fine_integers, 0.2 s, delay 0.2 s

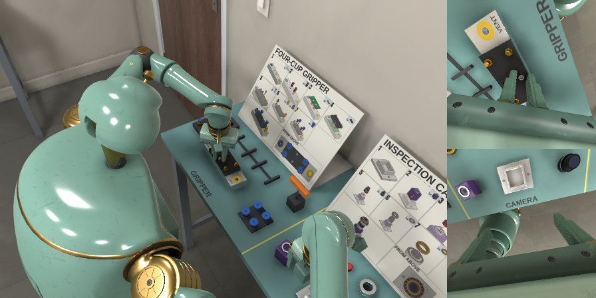R 375 -333 996, -1 0 -100, 0 -100 0, 110. L 450 193 860, 0 0 -100, -72 69 0, 18. Base. Camera 30 -563 1828, 34 59 -73, 87 -50 0
37523,-33308,99617,-31392,-9,206,11000,45042,19293,85978,-12303,28866,-27,1839,0,0,0

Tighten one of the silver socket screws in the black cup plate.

37526,-33325,99600,-31394,-9,212,11000,45049,19308,85871,-23883,20371,19,1839,1,-1,0
